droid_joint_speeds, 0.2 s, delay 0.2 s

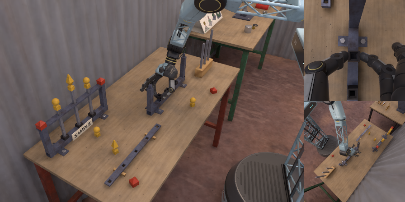R joints -12 78 -38 93 99 63 -65, 758 -50 71, 20 46 -86, 94 -33 4, 22, tips 0 -25 175, 30 95 176, 0 21 177, -30 94 176. Torso joints 689. Base. Camera 519 1135 964, 18 -77 -61, -97 -23 0

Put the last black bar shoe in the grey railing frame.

[0.02, 0.04, 0.02, -0.04, 0.01, -0.02, 0.00, 0.95, 0.000, 0.000, 0.000, 0.000, 0.000, 0.000, 0.000, 0.000, 0.000, 0.000, 0.000, 0.000, 0.000, 0.000, 0.000, 0.00]
